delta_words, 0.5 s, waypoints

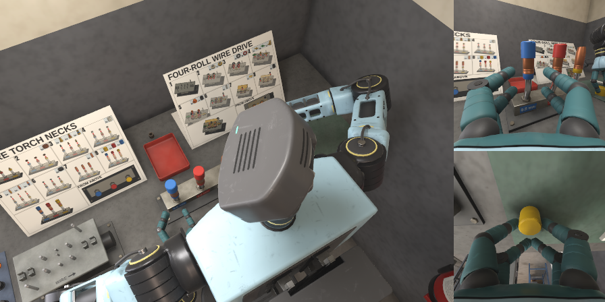R 119 1046 534, 12 97 -23, 89 0 46, 29, tips 18 -21 130, 19 24 131, -19 9 129, -19 -3 129. L -173 959 336, -11 -22 97, 99 0 11, 42, tips 19 29 131, 19 -30 132, -19 -29 131, -19 29 131. Base. Camera 1079, -2 86 50, 100 2 0

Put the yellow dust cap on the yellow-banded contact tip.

R left 1 up 11 close 16t501507498i500489497m500493497r500505497 L right 0 close 1t500500500i500500500m500500500r500500500 B500500500
